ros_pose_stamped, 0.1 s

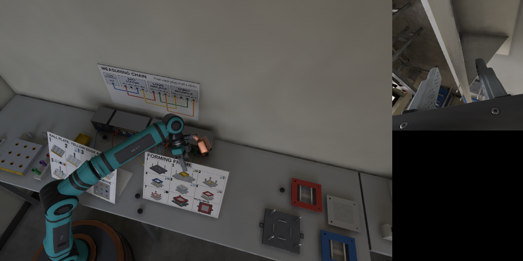R 360 -709 249, -54 -25 -81, 84 -24 -48, 51. Base. Camera -140 -725 1268, 57 -3 -82, -3 -100 1
pose: {position: {x: 0.3600, y: -0.7088, z: 0.2486}, orientation: {x: -0.730, y: -0.609, z: 0.300, w: 0.081}}
gripper: {position: 0.0507}
base: {forward: 0.0000, left: 0.0000, turn_left: 0.000}

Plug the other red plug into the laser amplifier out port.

pose: {position: {x: 0.3600, y: -0.7084, z: 0.2481}, orientation: {x: -0.730, y: -0.610, z: 0.296, w: 0.081}}
gripper: {position: 0.0107}
base: {forward: 0.0001, left: 0.0000, turn_left: 0.000}
